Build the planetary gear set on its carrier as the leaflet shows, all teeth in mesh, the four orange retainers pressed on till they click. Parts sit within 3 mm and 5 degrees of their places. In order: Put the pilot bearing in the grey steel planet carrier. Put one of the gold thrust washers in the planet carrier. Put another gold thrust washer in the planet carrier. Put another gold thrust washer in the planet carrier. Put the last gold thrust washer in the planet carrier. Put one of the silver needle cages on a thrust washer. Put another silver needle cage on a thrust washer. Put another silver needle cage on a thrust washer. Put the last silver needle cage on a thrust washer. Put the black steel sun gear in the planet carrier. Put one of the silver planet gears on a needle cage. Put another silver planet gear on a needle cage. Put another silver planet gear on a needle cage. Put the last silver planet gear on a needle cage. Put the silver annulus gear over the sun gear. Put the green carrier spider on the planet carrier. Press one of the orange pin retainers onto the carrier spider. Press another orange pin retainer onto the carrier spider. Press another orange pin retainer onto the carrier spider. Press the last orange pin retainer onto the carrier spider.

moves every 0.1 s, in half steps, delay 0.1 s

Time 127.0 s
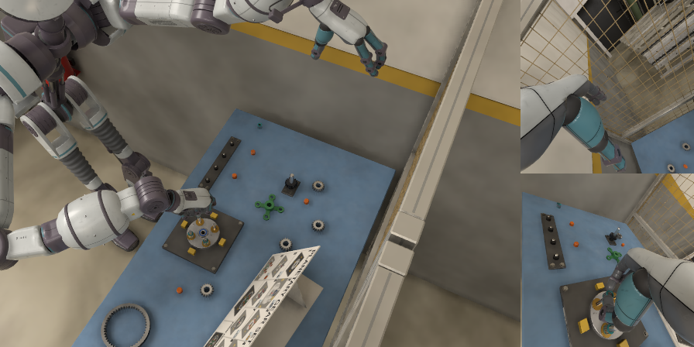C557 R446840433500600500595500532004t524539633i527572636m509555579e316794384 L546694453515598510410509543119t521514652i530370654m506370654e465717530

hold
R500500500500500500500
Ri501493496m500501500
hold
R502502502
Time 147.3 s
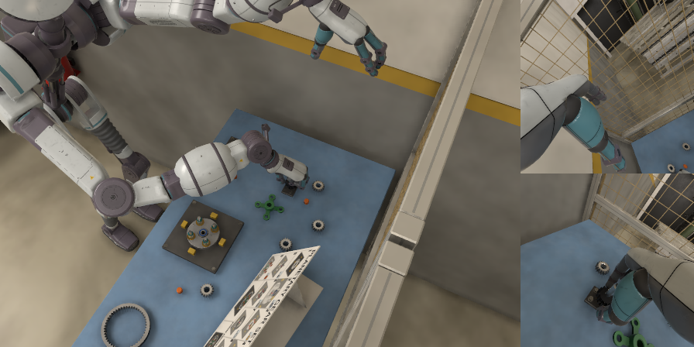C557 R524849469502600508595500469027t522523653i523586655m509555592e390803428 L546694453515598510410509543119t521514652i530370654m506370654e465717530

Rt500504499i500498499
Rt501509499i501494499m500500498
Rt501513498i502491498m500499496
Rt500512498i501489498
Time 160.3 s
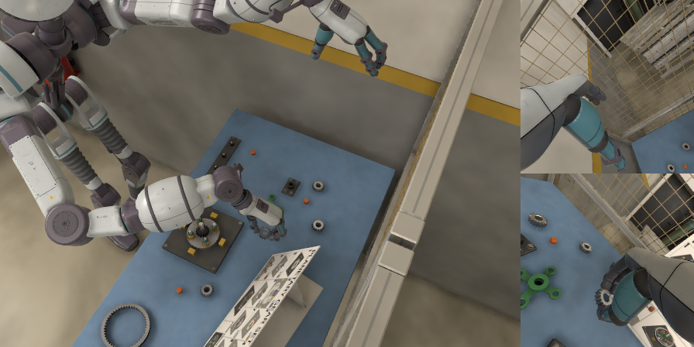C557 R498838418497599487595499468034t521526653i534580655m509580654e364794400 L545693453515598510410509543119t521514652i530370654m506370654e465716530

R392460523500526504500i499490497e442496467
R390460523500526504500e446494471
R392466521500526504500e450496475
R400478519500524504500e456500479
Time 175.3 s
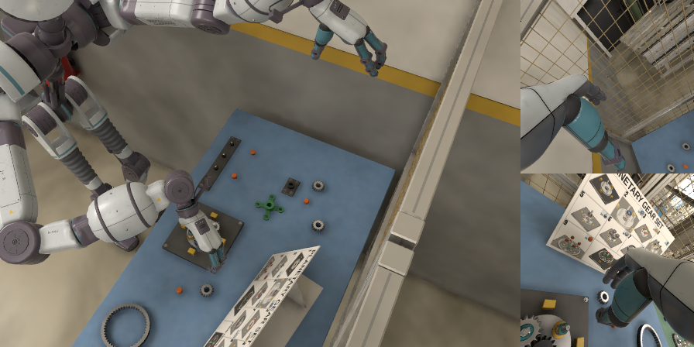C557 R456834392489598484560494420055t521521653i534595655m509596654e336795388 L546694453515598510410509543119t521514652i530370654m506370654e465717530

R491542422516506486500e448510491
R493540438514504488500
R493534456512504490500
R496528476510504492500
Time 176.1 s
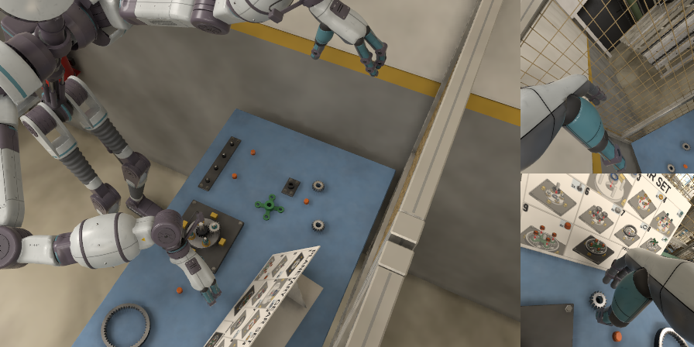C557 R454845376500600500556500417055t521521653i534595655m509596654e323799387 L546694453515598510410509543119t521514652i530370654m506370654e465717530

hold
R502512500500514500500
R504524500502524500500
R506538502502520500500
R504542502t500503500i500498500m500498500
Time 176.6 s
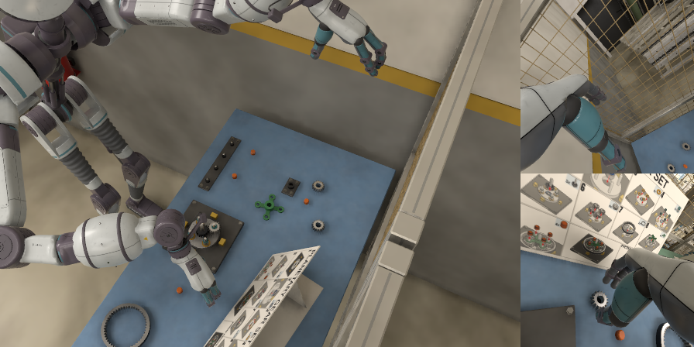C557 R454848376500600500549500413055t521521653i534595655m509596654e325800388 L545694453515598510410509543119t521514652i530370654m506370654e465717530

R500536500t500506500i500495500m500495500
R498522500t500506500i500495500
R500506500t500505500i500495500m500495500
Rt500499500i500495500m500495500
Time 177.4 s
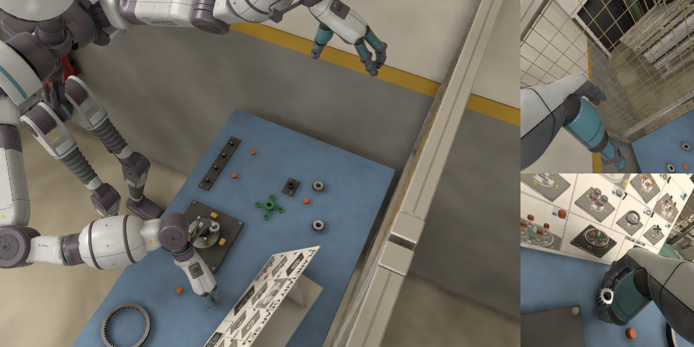C557 R455854376500600500546500411041t521525653i534587655m509586654e326803389 L546694453515598510410509543119t521514652i530370654m506370654e465717530

Ri499494500m500501500
Ri499493500
Rt500503500i499498500m500499500
Rt501509499i499496499m500495499
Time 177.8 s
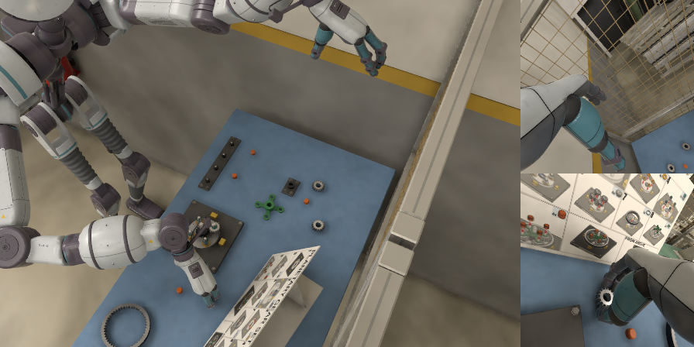C557 R455854376500600500546500411039t521523653i534582655m509585655e326803389 L546694453515598510410509543119t521514652i530370654m506370654e465717530

R500500502t501516498i499494498m499492498
R500492500t501518496i499491497m499492497e500490496
R500478500e500484492
R498460502t501518496i499489497m500491497
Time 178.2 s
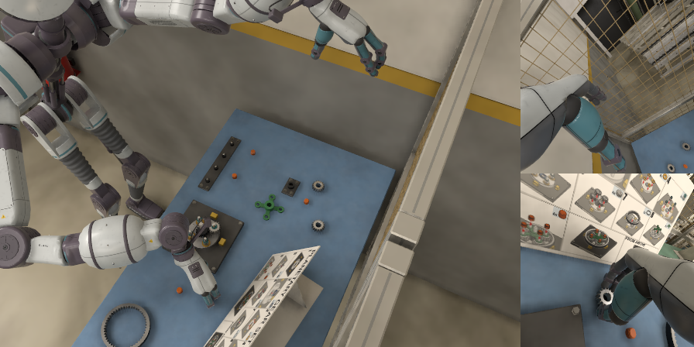C557 R455854376500600500546500411035t521526653i534582655m509582654e326803389 L546694453515598510410509543119t521514652i530370654m506370654e465717530

R492450520500502500500
R486440540
R477438568500504500500
R471438586500506502500
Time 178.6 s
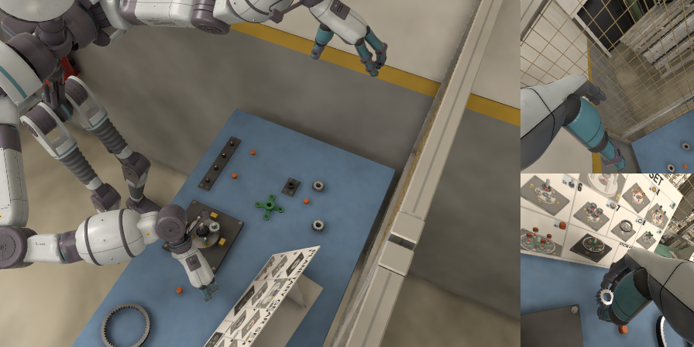C557 R453845379501600500545500411035t521526653i534581655m509581654e325800388 L546694453515598510410509543119t521514652i530370654m506370654e465716530

R469440598500508502500e510492498
R469442600500508502500e516490500
R467448602502506502500e522496504
R465458604502506502500e526504508
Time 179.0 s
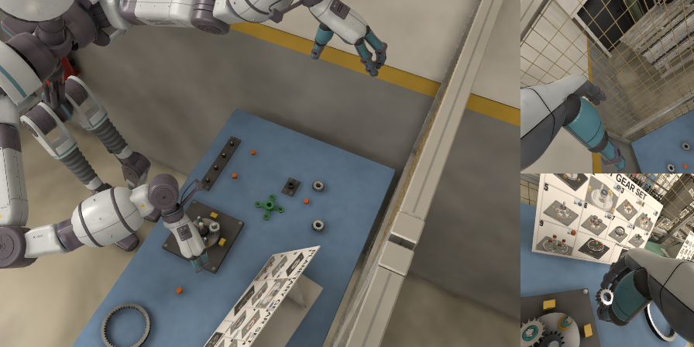C557 R447833397501600500540499409035t521526653i534581655m509581654e326799387 L546694453515598510410509543119t521514652i530370654m506370654e465716530

R467480598502506502500e526514512
R471504586502506502500e524522514
R481532556502504504500e514526514
R490548526500504504500e504524512
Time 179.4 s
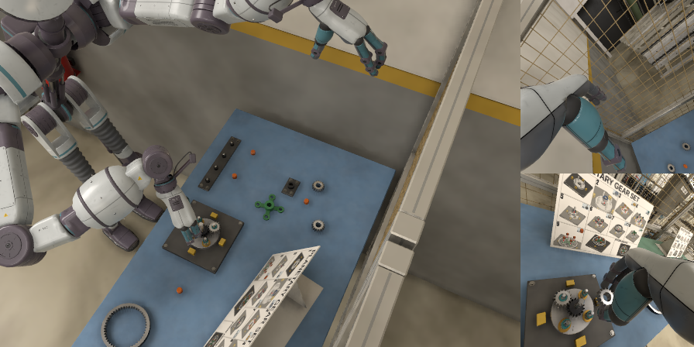C557 R441828417502600500537499407035t521526653i534581655m509581654e330801389 L545693453515598510410509543119t521514652i530370654m506370654e465716530

R500544506
R500532504
R500516502
hold
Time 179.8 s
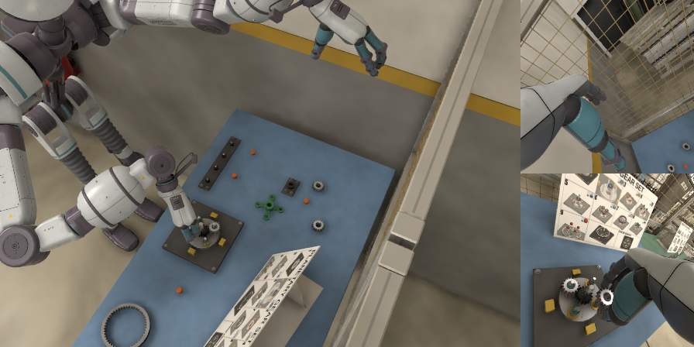C557 R440836420500600500535500406035t521526653i534581655m509581654e330805391 L546694453515598510410509543119t521514652i530370654m506370654e465717530

hold
hold
hold
R500502498
R498504496500504500500
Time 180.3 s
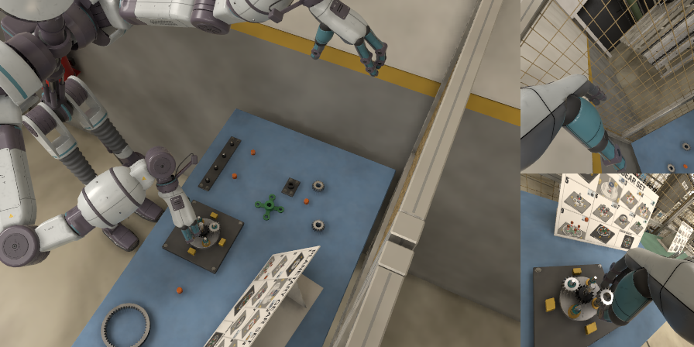C557 R440837420500600500535500406035t521526653i534581655m509581654e330805391 L546694453515598510410509543119t521514652i530370654m506370654e465717530

R498508496
R500508498500504500500
R500510500
R500510500
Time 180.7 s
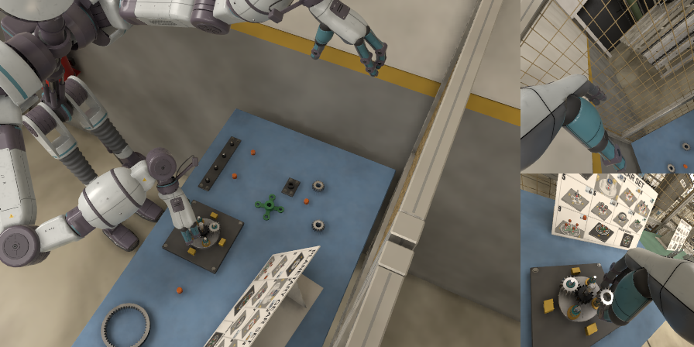C557 R440838419500600500533500406035t521526653i534581655m509581654e330806392 L546694453515598510410509543119t521514652i530370654m506370654e465717530

R500512500
R500510500t503518497
R500510500
R500510500
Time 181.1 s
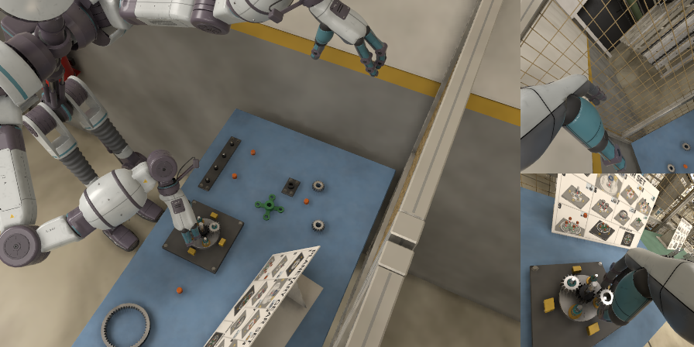C557 R440840419500600500533500405035t521526653i534581655m509581654e330807392 L546694453515598510410509543119t521514652i530370654m506370654e465717530

R500510500
R500510500
R500510500
R500510500
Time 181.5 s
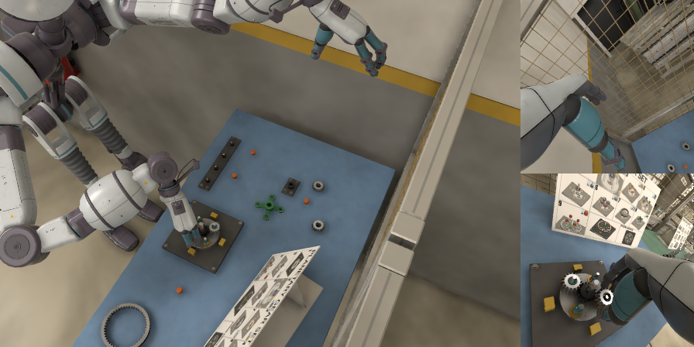C557 R440843419500600500533500405035t522526653i534581655m509581654e329808392 L546694453515598510410509543119t521514652i530370654m506370654e465717530

R500510500
R500510500
R498510500
R498510500
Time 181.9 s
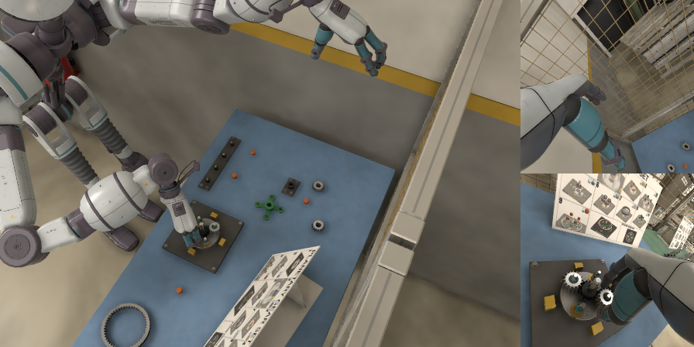C557 R440845419500600500533500405035t522526653i534581655m509581654e329809393 L546694453515598510410509543119t521514652i530370654m506370654e465717530

R500510500e496498498
R500508502e498498498
R500504500t501519496m499492498e498498498
hold
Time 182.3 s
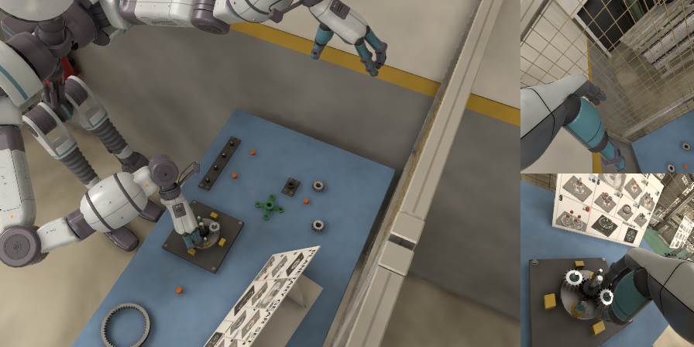C557 R440847419500600500533500405035t522526653i534581655m509581654e328809393 L546694453515598510410509543119t521514652i530370654m506370654e465716530

hold
hold
hold
Rt500514498i499492498m500494498
R500498500t500505499i500497499m500498499
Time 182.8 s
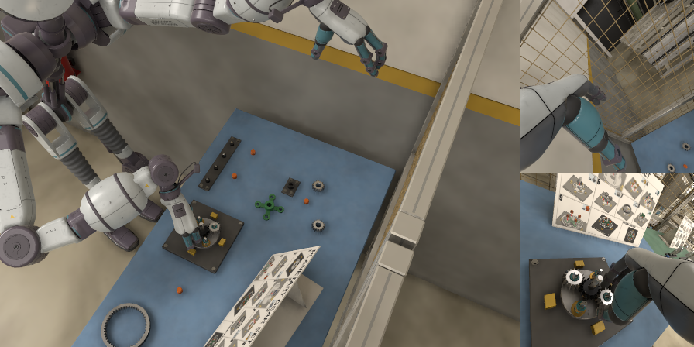C557 R440847419500600500533500405035t522526653i534581655m509581655e328809393 L546694453515598510410509543119t521514652i530370654m506370654e465717530

Rt500499500i500501500m500501500
hold
Ri500501500m500501500
R500496500t500499500i500501500m500501500
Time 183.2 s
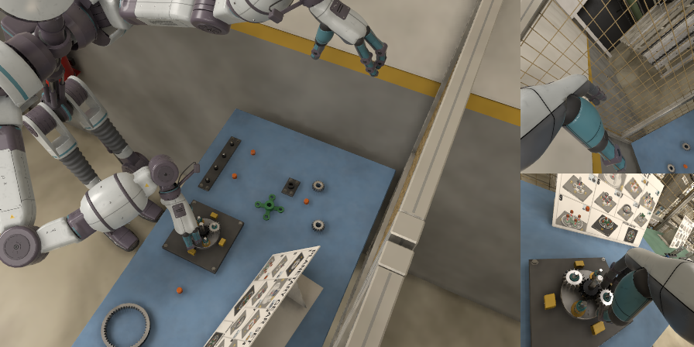C557 R440847419500600500533500405038t522524653i534582655m509582655e328809393 L546694453515598510410509543119t521514652i530370654m506370654e465717530

R500486500t500497500i500503500m500503500
R500470500t500496500i500507500m500507500
R500446500t500498500i499507500m500507500
R504428502500498500500t500501500e518472490
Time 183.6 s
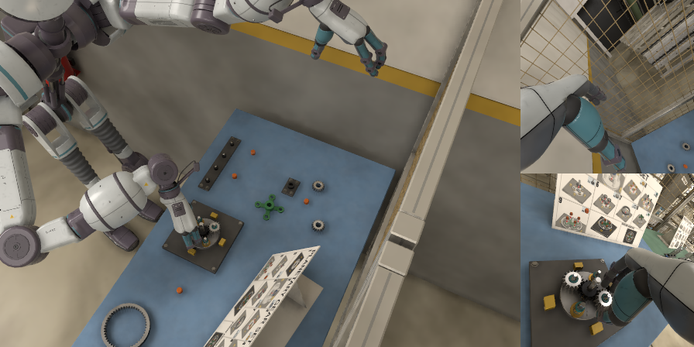C557 R440844419500600500533500405044t521521653i534586655m509586655e329808392 L546694453515598510410509543119t521514652i530370654m506370654e465717530

R526420510500492500500t500503500e536466492
R550428523500484500500t500502500i500502500m500502500e556468501
R578454537500476500500t500497500i500505500m500505500e572480513
R597482547500470500500t500497500e580490523
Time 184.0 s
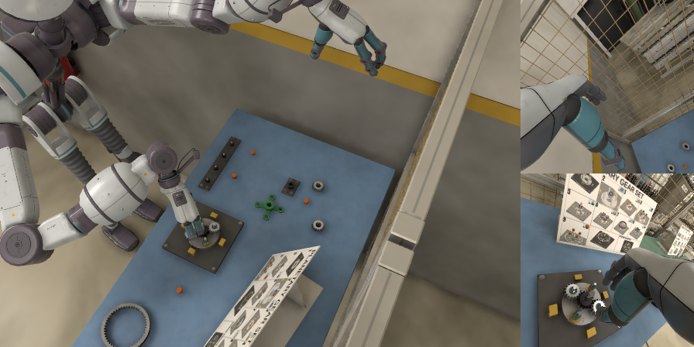C557 R444829421500600500538500407048t522523653i533591655m509591655e336802391 L545693453515598510410509543119t521514652i530370654m506370654e465716530

R609502551500468500500t500498500e580494529
R611506551500468498500e578494533
R609512551502468498500e574496535
R607518551502466498500e570500537
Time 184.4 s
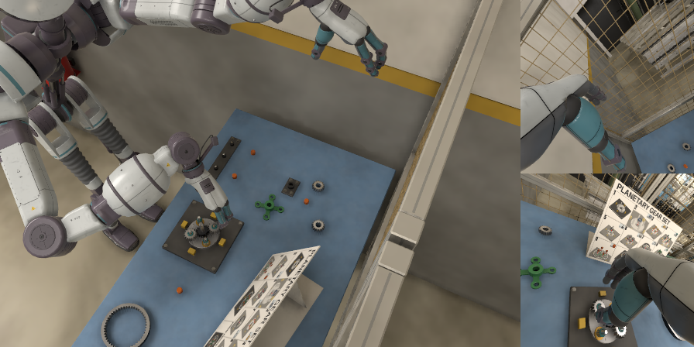C557 R465827431499600500556500417055t521520653i533595655m509595655e352800397 L546694453515598510410509543119t521514652i530370654m506370654e465716530

R607522551500466498500e568500539
R607522551500468496500e565498543
R607520551500468496500e565496545
R607522551500468496500e563496547
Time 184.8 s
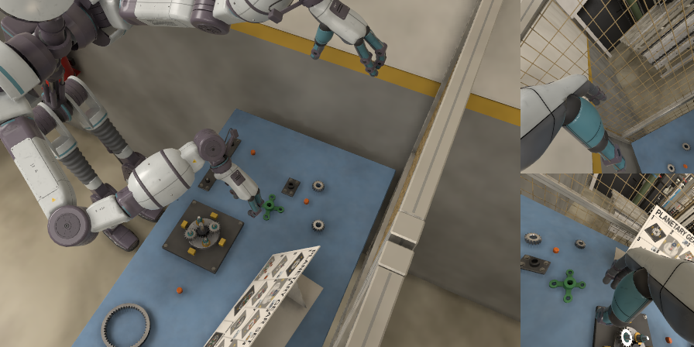C557 R487831441499600500574501432055t521520653i533595655m509595655e367799405 L546694453515598510410509543119t521514652i530370654m506370654e465717530

R607524551500466496500e565496551
R607522551502466496500e565492555
R607522551502468496500e565490561
R607524551500468496500e567488567
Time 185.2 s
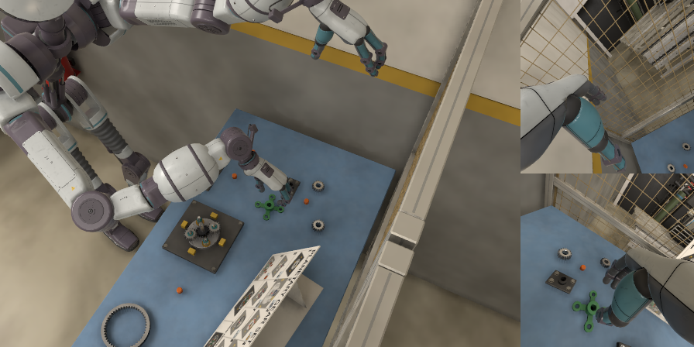C557 R508835451498600500587501451055t521520653i533595655m509595655e381797415 L546694453515598510410509543119t521514652i530370654m506370654e465717530

R609522551500468496500e569486573
R607522549500468496500e569484579
R599522547502468496500e565482581
R590520541500468496500e559478581
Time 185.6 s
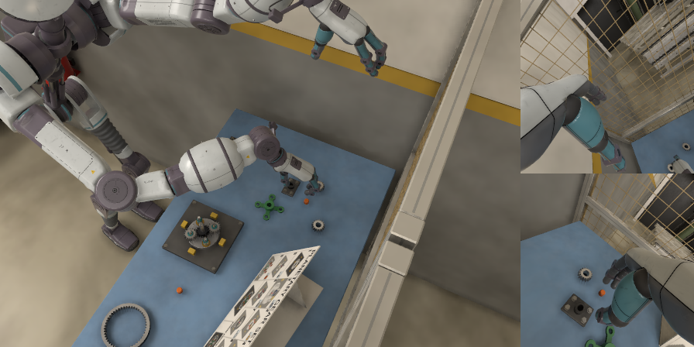C557 R530839461498600500596502472055t521520653i533595655m509595655e396794430 L546694453515598510410509543119t521514652i530370654m506370654e465717530

R572520535500470496500e549472569
R556522527500474496500e539470554
R536520514500480496500e524478534
R520522506500484496500e512490520
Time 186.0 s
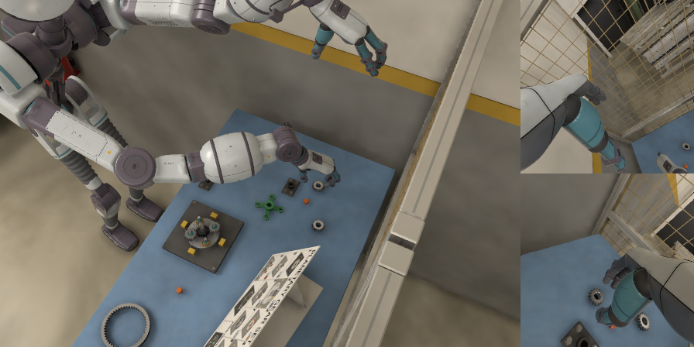C557 R545843468498600500600502493055t521520653i533595655m509595655e408787445 L546694453515598510410509543119t521514652i530370654m506370654e465717530

hold
hold
hold
R500502500
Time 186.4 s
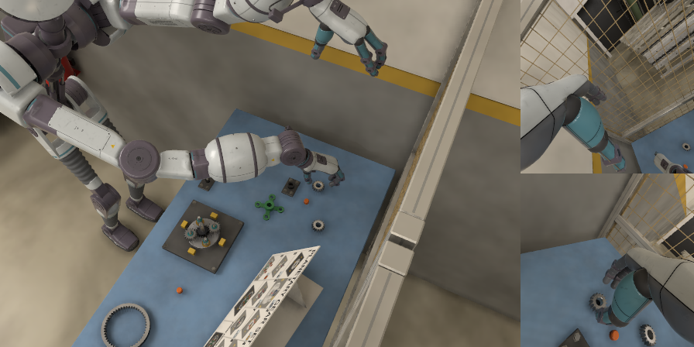C557 R548845469500600500600500500055t521520653i533595655m509595655e409786448 L546694453515598510410509543119t521514652i530370654m506370654e465717530

hold
R500508500500498500500
R498516502500492500500e498502498
R496530502500492500500e498500498
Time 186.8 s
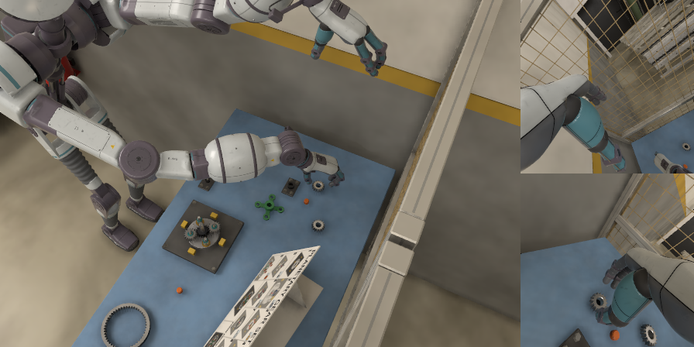C557 R548846469500600500600500500055t521520653i533595655m509595655e409786448 L546694453515598510410509543119t521514652i530370654m506370654e465717530

R498540502e500498500
R498540500t500505500i500496500m500496500e502498504
R498530502t500506500i500494500m500494500e502498504
R500512500t500506500i500494500m500494500e500496502
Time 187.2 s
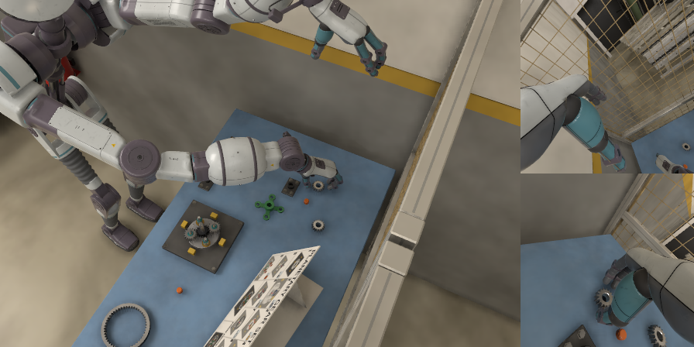C557 R548853469500600500600500504053t522521653i533595655m509595655e410786448 L546694453515598510410509543119t521514652i530370654m506370654e465717530

Rt500505500i500494500m500494500e500500502
Rt500505500i500493500m500494500
Rt500505500i500493500m500494500
Rt500506500i500493500m500494500
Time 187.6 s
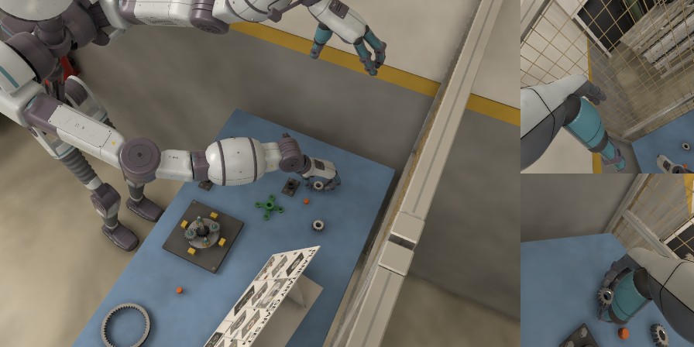C557 R547853469500600500600500504041t521525654i533586655m509586655e410785448 L545693453515598510410509543119t521514652i530370654m506370654e465717530

Rt500502499i500498499m500498499
R500510500t500508498i500496498m500498498
Rt501515497i499494498m500495498
Rt501520496i499491498m500493498
